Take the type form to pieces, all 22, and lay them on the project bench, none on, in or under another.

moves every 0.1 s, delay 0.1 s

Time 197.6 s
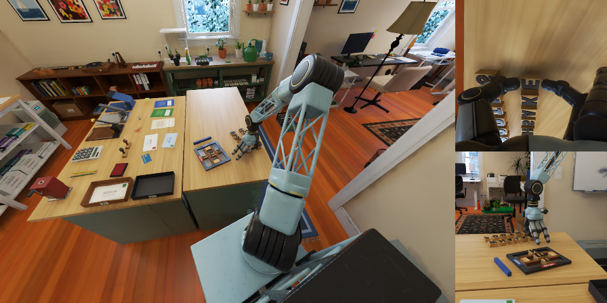C548 R537708441500600500412500452038t500468658i530623659m500529660r470620661e563552370

hold
R500496500
R500492500
R500487500
R499485499
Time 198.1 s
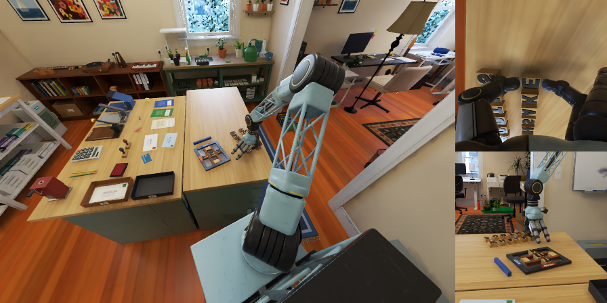C548 R537707441500600500412501452038t500468658i530624657m500529660r470624657e563551369

R492486498
R483489496
R471492495
R463493493
R455496492
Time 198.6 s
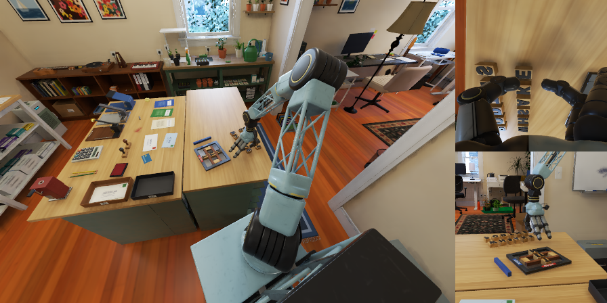C548 R531701440500600500412501452038t500468658i530624657m500529660r470625657e560547367

R451498491
R448500490
R448500489
R448499489
R448499490
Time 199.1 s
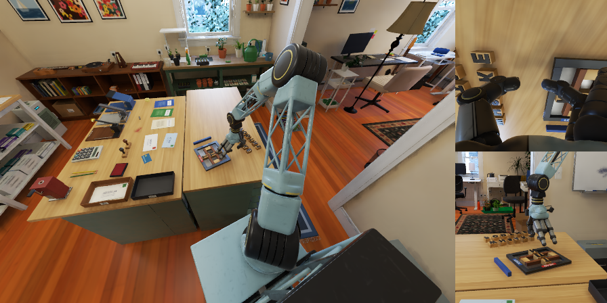C548 R506700436501600500412501452038t500468658i530624657m500529660r470625657e545544369

R448499490
R449500489
R453502490
R458504491e479506507
R468507494
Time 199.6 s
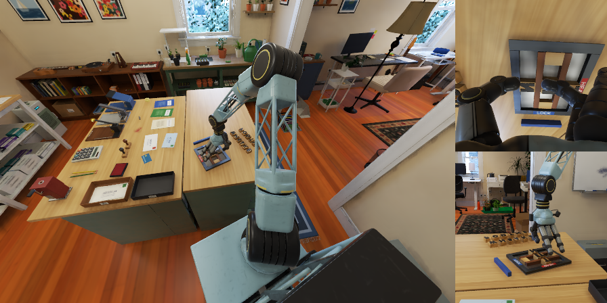C548 R481700431501600500412501452038t500468658i530624657m500529660r470625657e530545371

R477508496
R488509498
R495510499
R500510500
R500509501
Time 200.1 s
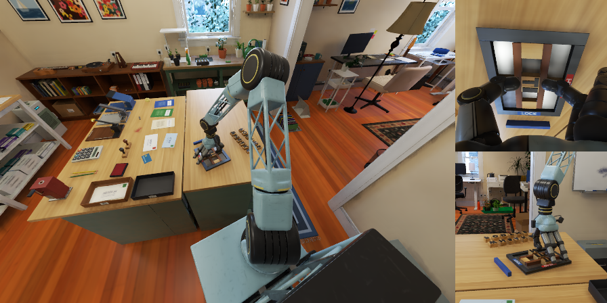C548 R471704430501600500412501452038t500468658i530624657m500529660r470625657e524548375

R500507500
R500505500
R500503500
R500502500
hold
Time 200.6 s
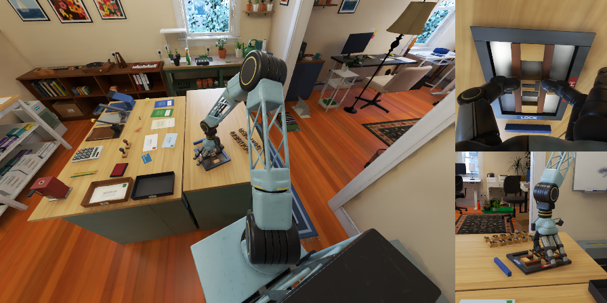C548 R470707430501600500412501452038t500468658i530624657m500529660r470625657e523550376

hold
hold
R499501502
R498501503
hold
hold
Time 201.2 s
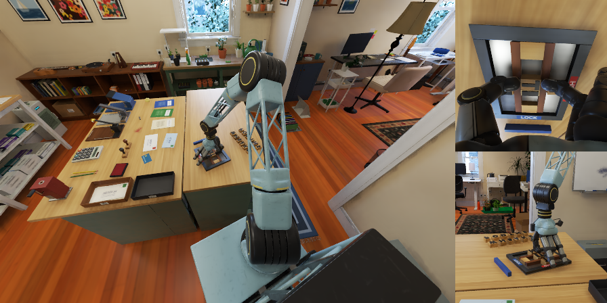C548 R470707430501600501412501452038t500468658i530624657m500529660r470625657e522550376

hold
Rt500501500m500499500
Rt500505500m500495500
hold
Rm500495500
Rt500499500m500499500
R500500500t500501499i500497502m500495498r500497503
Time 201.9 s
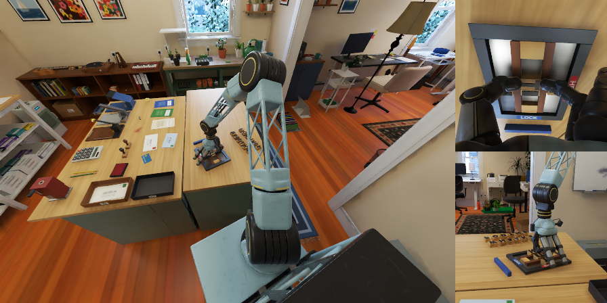C548 R470707430500600500412501452033t500471658i530624657m500527661r470625657e522550376

Ri500493506r500493506
Rt500503499i500493506m500494498r500493506
Ri500492506r500492506
Ri500492506r500492506
Ri500492506r500492506
Ri500492505r500492505
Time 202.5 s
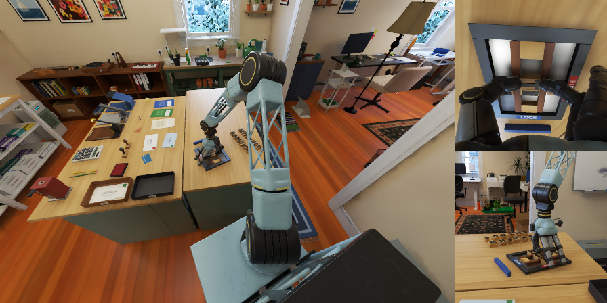C548 R470707430500600500412500452032t500470658i530614665m500526660r470615665e523550376

R500500500r500494504
R500498500
R500496500i500495503r500495502
R501493500i500494503r500497502
R501491500r500497502
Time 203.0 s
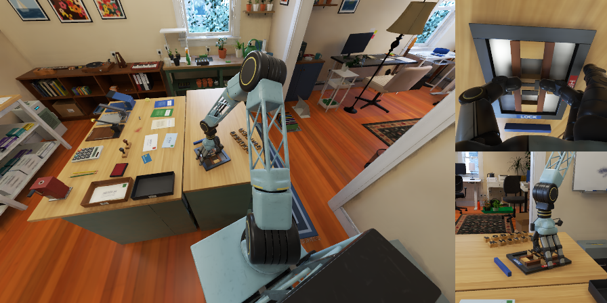C548 R470707430500600500412501452032t500470658i530605671m500525660r470606671e523550376

R500490500r500496502
R500489500m500496498r500498501
R500487500
R500488500r500499500
hold
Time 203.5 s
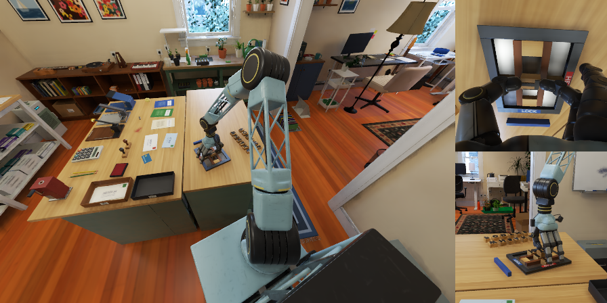C548 R470702430500600500412501452032t500470658i530600674m500525660r470602673e524547374

hold
hold
R508497500
R518495500
R531494501
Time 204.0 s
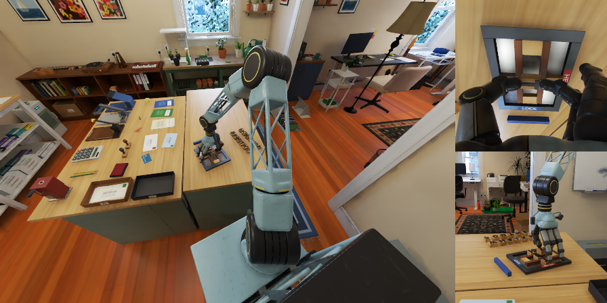C548 R471700430500600500412501452032t500470658i530600674m500525660r470600674e525546373

R540496502
R549498502
R554500502
R557500502
R557500502
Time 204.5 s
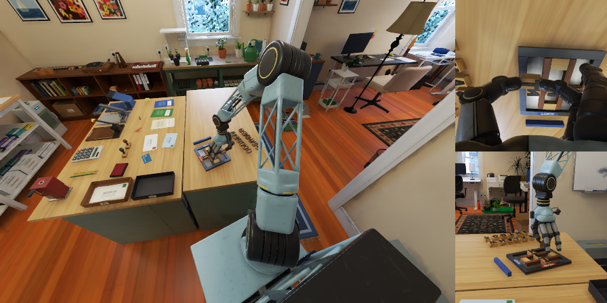C548 R491698431500600500412500452032t500470658i530600674m500525660r470600674e537543369

R557500502
R557501501
R557502501
R556502502
R552502502
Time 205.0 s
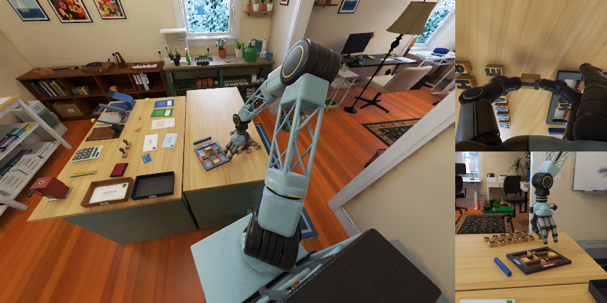C548 R520699431500600500412500452032t500470658i530600674m500525660r470600674e553541364

R546504502
R536506501t500504498m500495499
R525508501
R513510500
R505512500
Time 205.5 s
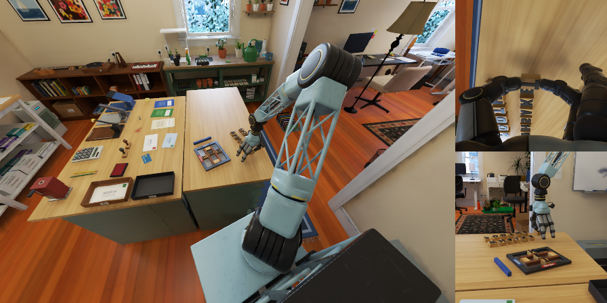C548 R541701431500600500412500452032t500471658i530600674m500526660r470600674e565543361

R500513500
R499513500
R500510500
R500507500
R500504500
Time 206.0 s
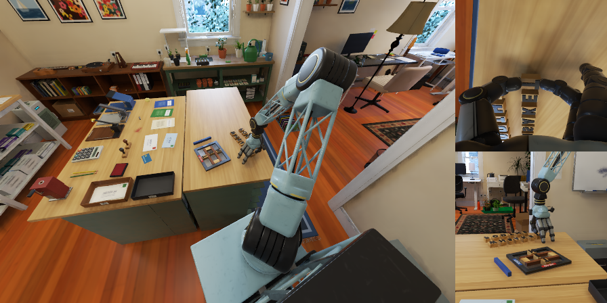C548 R542707431500600500412500452031t500471658i530600674m500526661r470600674e565547364

R500503500
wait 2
Rt500502499m500497499
Rt500500501m500499500
Rt500499500m500501500
hold
Rt500498499m500502500
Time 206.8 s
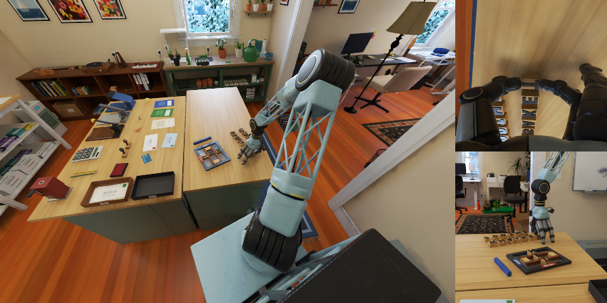C548 R542708432500600500412500452032t500470658i530600674m500526660r470600674e565547365

Rt500498500
Rt500497500m500504500
Rt500498500i500508496r500508496
Rt500499500i500515491m500502500r500515491
Ri500518488r500518488
Ri500515489r500515489
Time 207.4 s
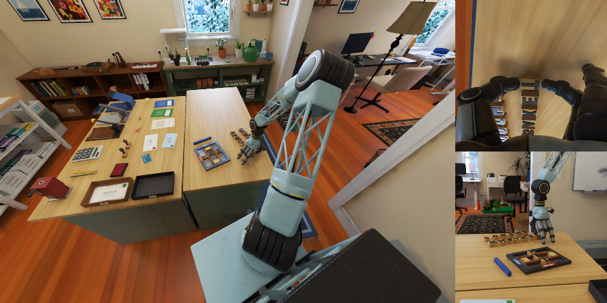C548 R542709432500600500412500452039t500468658i530607670m500530660r470607670e565547365

Ri500511492r500511492
Ri500507495r500507495
hold
Ri500501499r500501499
Ri500501499r500501499
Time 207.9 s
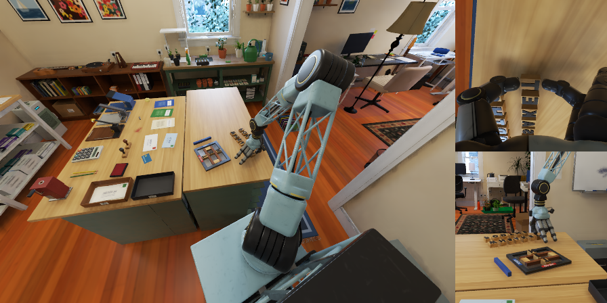C548 R542708432500600500412500452039t500467658i530624658m500530660r470624658e565547365

Ri500502498
R500499500
R499496500
R499492500i500503497
R500487500
R499485500
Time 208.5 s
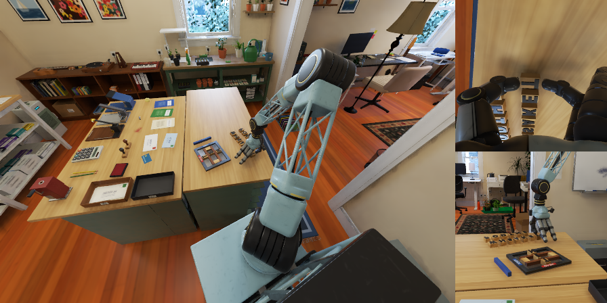C548 R542707432500600500412501452039t500467658i530622659m500530660r470623659e565546364

R493486499
R484490498e496496497
R473493498
R464494498
R455496497
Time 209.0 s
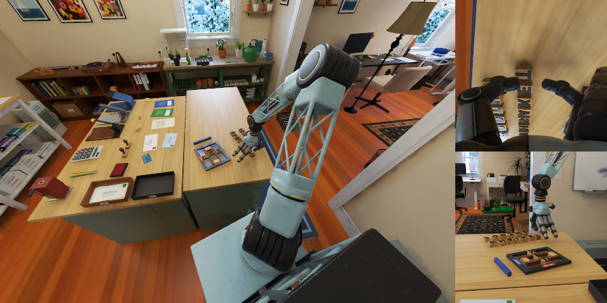C548 R537701431500600500412501452039t500467658i530622659m500530660r470623659e563543362

R450497497
R448499497
R448499496
R449500495
R449499495
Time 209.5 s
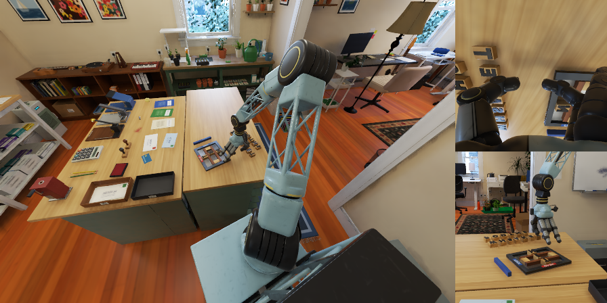C548 R512700430501600500412501452039t500467658i530622659m500530660r470623659e548542366

R449500496
R448500497
R448500496
R448499496
R449499496
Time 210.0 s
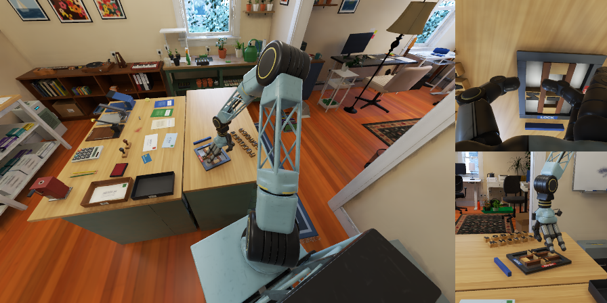C548 R486700429501600500412501452039t500467658i530622659m500530660r470623659e533543369

R450500496
R454503495
R459505496
R468506497
R477506498
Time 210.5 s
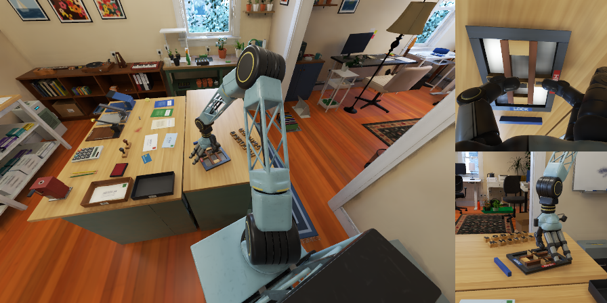C548 R463701427501600500412501452039t500467658i530622659m500530660r470623659e518546373

R488509498
R496510499
R500510500
R500509500
R500507500
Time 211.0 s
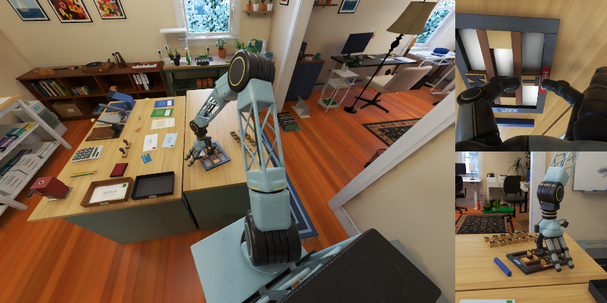C548 R456705426501600500412501452039t500467658i530622659m500530660r470623659e513549375

R500506500
hold
hold
hold
Rt500502500i500502498m500498500
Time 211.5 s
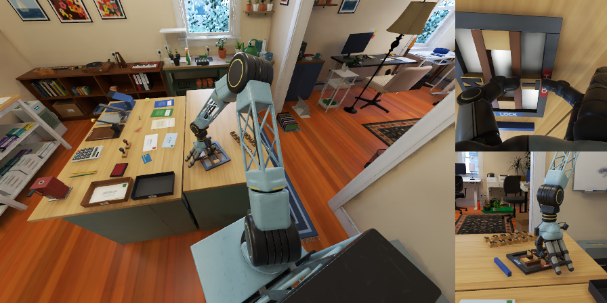C548 R456707426500600500412501452039t500467658i530622659m500530660r470623659e513551376

Rt500505500m500495500
Rt500505500m500495500
Rt500504500i500503497m500495500
Rt500499500m500498499
Rt500501499i500501499m500495498r500499500
Ri500497502m500495497r500495504
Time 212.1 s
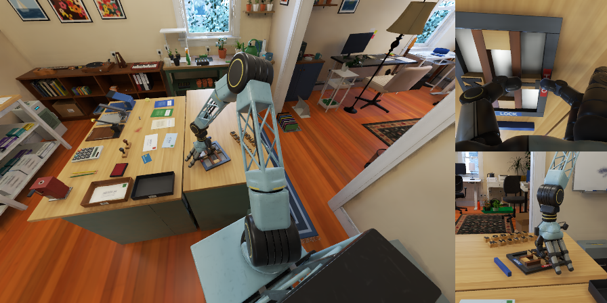C548 R456707426500600500412501452033t500471658i530621660m500527661r470623659e513551376

Rt500503498i500495504m500495498r500493506
Ri500495504r500495504
Ri500497502r500497502
Rr500497502
Rt500503499i500499500
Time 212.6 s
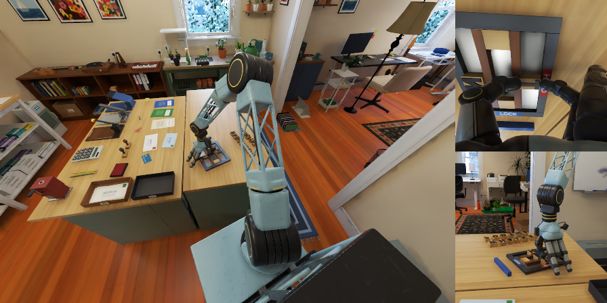C548 R456707426500600500412500452032t500470658i530612668m500525660r470613666e513551376

R500499500r500496503
R500498500
R500496500
R500493500r500501499
R500491500
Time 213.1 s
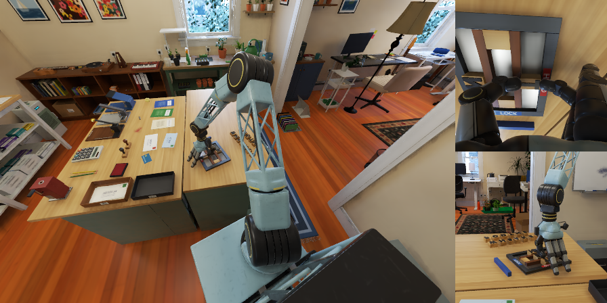C548 R456707426500600500412500452032t500471658i530605672m500525660r470609670e513550376

R500489500
R500488500m500495499r500498501
R500488500
R500490500t500504499i500506496r500496502
Rr500496502
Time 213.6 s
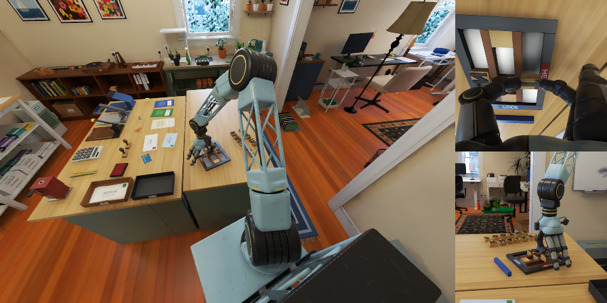C548 R456701426500600500412501452031t500470658i530605672m500525660r470609669e514547373

Rr500496502
Rr500495502
hold
R502499500r500496502
R509498500
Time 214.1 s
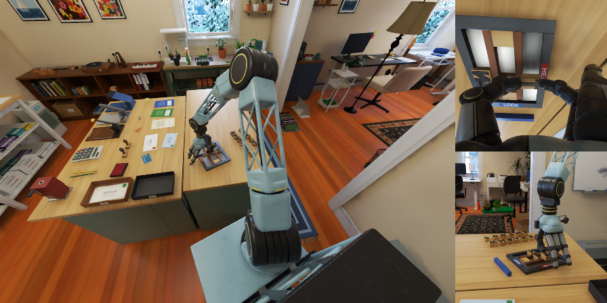C548 R456700426500600500412501452031t500471658i530608670m500526661r470601673e515547373

R518496500
R529495500
R537495499e528492495
R546496499
R552499498
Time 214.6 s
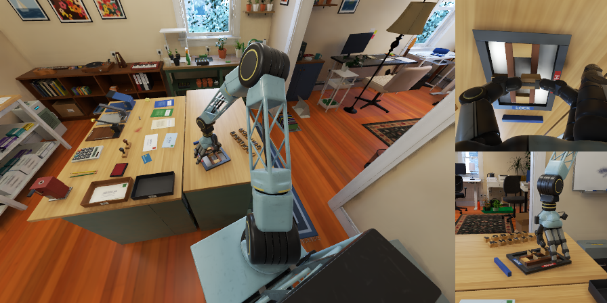C548 R469698426500600501412501452031t500471658i530608670m500526661r470600674e522544371

R555500499
R555501499499500500500
R555501499
R555501499
R554500498
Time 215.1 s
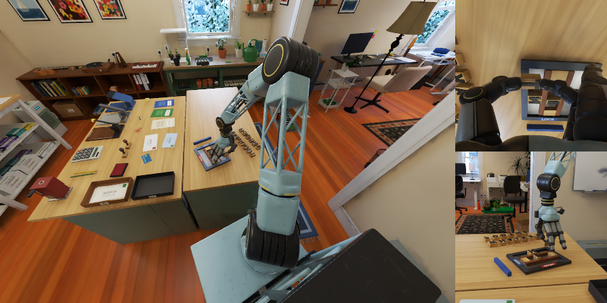C548 R496699425500600500412500452031t500471658i530608670m500526661r470600674e538540366

R554499498
R555500499
R555500499
R555500500
R553501499
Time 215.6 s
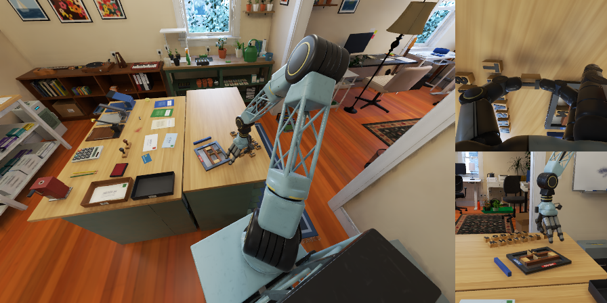C548 R523698424500600500412500452031t500471658i530608670m500526661r470600674e553538360

R549503499
R543505499
R534506499
R524507499
R513510499
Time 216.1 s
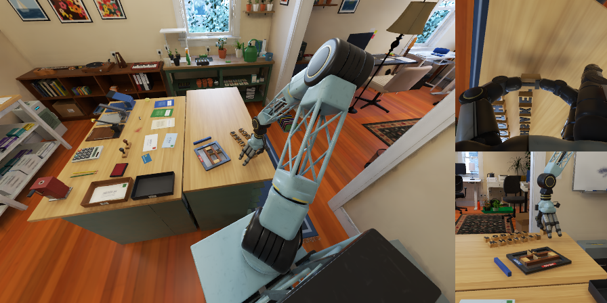C548 R545701423500600499412500452031t500471658i530608670m500526661r470600674e566540356

R504512500
R500513500
R499512500
R500510500
R500507500
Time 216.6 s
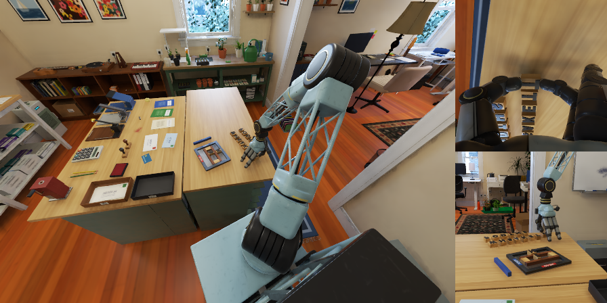C548 R547707423500600499412500452031t500471658i530608670m500526661r470600674e568543359

R500504500
R500503499
hold
hold
hold
